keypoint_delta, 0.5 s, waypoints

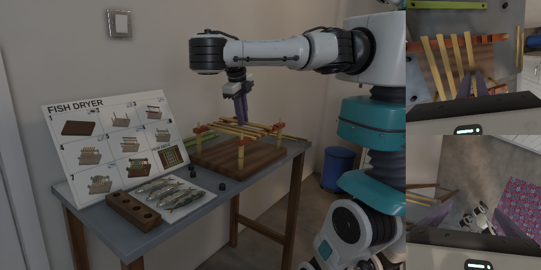R 733 149 1107, 0 100 0, 82 0 -57, 128. L 152 260 978, 19 96 22, 64 -29 71, 14. Base. Camera 412, 0 31 95, 100 0 0

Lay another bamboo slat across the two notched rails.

R500500500500500500500500500 L511502512470515466487502485 B500500500
